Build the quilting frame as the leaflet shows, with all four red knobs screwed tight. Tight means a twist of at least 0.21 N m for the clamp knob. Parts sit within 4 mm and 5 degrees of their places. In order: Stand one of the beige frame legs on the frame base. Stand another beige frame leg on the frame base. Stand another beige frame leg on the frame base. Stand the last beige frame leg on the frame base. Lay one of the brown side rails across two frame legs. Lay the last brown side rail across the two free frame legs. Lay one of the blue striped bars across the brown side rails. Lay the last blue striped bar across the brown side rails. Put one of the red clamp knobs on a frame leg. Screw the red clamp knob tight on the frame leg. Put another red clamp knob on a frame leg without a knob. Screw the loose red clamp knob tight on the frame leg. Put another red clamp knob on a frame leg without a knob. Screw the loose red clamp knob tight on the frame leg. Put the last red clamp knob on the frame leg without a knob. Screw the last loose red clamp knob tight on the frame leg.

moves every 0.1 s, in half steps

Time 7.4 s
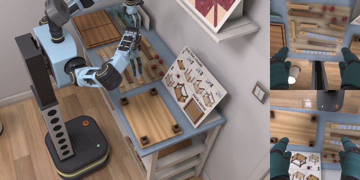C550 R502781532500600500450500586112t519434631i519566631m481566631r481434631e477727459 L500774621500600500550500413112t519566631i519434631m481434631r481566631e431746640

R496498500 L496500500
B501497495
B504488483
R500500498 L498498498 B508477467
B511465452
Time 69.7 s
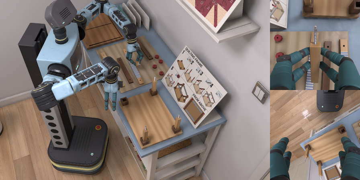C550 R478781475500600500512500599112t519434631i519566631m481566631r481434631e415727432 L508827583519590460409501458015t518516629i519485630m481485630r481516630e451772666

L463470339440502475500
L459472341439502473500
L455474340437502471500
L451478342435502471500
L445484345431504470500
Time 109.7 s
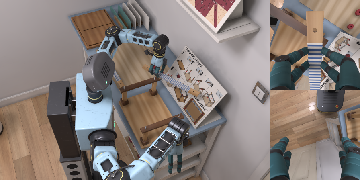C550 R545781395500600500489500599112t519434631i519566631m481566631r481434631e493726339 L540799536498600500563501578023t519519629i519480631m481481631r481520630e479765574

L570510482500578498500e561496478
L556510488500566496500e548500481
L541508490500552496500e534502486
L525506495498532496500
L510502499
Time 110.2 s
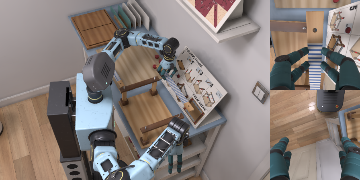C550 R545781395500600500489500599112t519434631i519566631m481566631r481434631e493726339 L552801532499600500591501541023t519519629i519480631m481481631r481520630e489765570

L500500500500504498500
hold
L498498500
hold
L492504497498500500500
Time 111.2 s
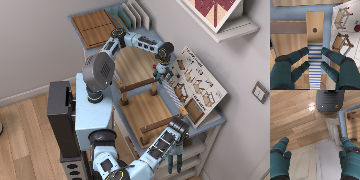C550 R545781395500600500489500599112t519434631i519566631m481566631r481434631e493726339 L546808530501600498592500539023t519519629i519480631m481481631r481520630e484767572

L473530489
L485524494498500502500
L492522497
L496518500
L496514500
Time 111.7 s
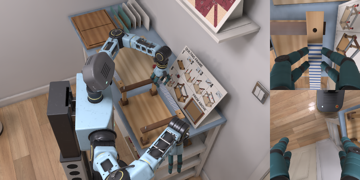C550 R545781395500600500489500599112t519434631i519566631m481566631r481434631e493726339 L544813529500600497592501539023t519519630i519480631m481481631r481520630e481768573

hold
hold
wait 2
L498506500
L498512500
L498518500
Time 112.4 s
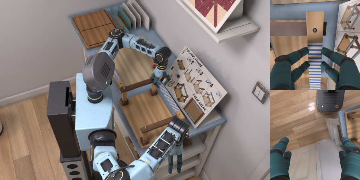C550 R545781395500600500489500599112t519434631i519566631m481566631r481434631e493726339 L543815529500600497592501539023t519519630i519480631m481481631r481520630e481769573

L498518500
L498514498
hold
hold
L498500500
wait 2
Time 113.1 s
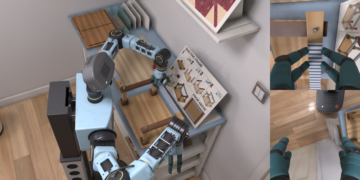C550 R545781395500600500489500599112t519434631i519566631m481566631r481434631e493726339 L544817529500600497592501539023t519519630i519480631m481481631r481520630e481770573

Lt500485495i500527487m500527487r500475489
L498496500t500501500i500501500m500501500r500501500
L498484502500496500500t500502500i500498500m500498500r500502500
L497468506500490500500t500503500i500496500m500496500r500504500
L496454518500470498500t500507500i500491500m500491500r500507500
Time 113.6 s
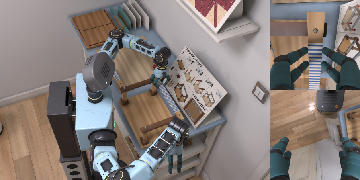C550 R545781395500600500489500599112t519434631i519566631m481566631r481434631e493726339 L543815530500600497591501542030t519523630i519477631m481477631r481523631e481769573

L495450532500446498500t500509501i500491500m500490500r500507500
L488458553500418500500t500506501i500494500m500493500
L482470572500394502500m500497500
L470482587500380502500
L459492596502374502500
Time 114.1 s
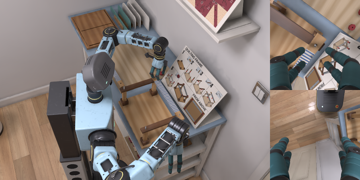C550 R545781395500600500489500599112t519434631i519566631m481566631r481434631e493726339 L540807543502600497545502589044t519530631i519470631m481470631r481530631e473767575

L445500599502372502500
L429506599502372502500
L411514595502372502500e387488500
L398522589502374502500e377490489
L383532580500374502500e370490476
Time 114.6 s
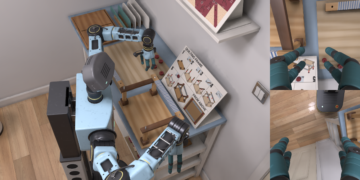C550 R545781395500600500489500599112t519434631i519566631m481566631r481434631e493727339 L524810563502600500455501589044t519530631i519470631m481470631r481530631e450764576

L373542573500376502500e363490463
L366552562500378502500
L364562551500380502500
L367572542500384504500
L374578534500388502500e407486433
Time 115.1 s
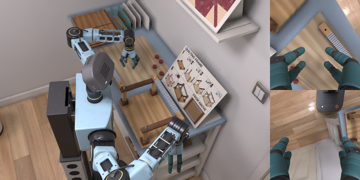C550 R545781395500600500489500599112t519434631i519566631m481566631r481434631e493726339 L496823576501600500402501522044t519530631i519470631m481470631r481530631e423761565

L389582526500396502500
L404584518500404500500
L424576512500420502500
L445562508500436502500
L467538504500460500500
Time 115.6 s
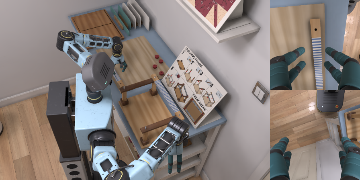C550 R545781395500600500489500599112t519434631i519566631m481566631r481434631e493726339 L479839579500600500408500461044t519530631i519470631m481470631r481530631e411759556

L484518502e495506493
Le494506495
hold
hold
hold
L500518498t500497500i500504500m500504500r500496500
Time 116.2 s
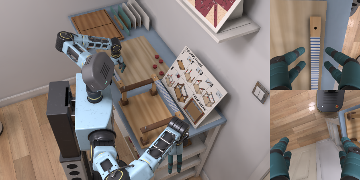C550 R545781395500600500489500599112t519434631i519566631m481566631r481434631e493726339 L478841580500600500410500456044t519530631i519470631m481470631r481530631e410760555

L500536498500502502500t500490498i500516497m500516497r500485497
L500558498t500496499i500507499m500507499r500494499
L498566498t500501500i500498500m500499500r500502500
L498562498r500507502e518516518
L498548498i500494501
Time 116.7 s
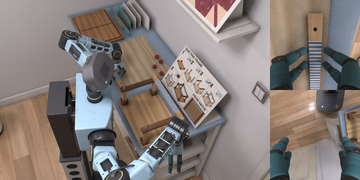C550 R545781395500600500489500599112t519434631i519566631m481566631r481434631e493726339 L478853579499600500410499457037t519527631i519474631m481474631r481526631e414761559

L498528498
Lr500501500
L498504498
Lt500496500i500504500m500504500r500495500
hold
